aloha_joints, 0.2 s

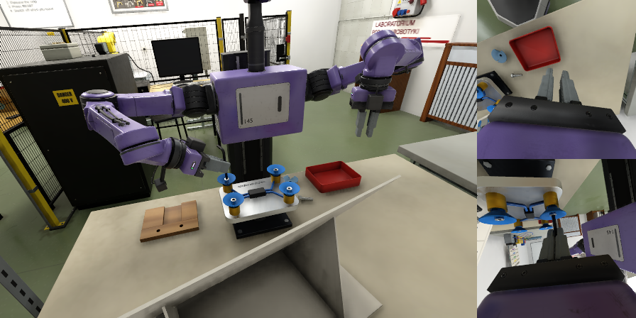R joints 124 75 57 110 2 -92 -58, 403 -203 956, -27 79 -55, -95 -32 0, 6. L joints 129 62 74 123 -25 -118 72, 390 216 979, 0 0 -100, 47 88 0, 17. Torso joints 630. Camera 898 -253 1254, -85 16 -49, 22 97 -7
[2.250, 1.082, 1.291, 2.151, -0.439, -2.066, 1.258, 0.18, 2.158, 1.311, 0.987, 1.916, 0.031, -1.608, -1.016, 0.06, 0.630]

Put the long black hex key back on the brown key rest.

[2.250, 1.082, 1.291, 2.152, -0.439, -2.066, 1.258, 0.18, 2.176, 1.309, 0.993, 1.913, 0.047, -1.627, -0.991, 0.00, 0.630]
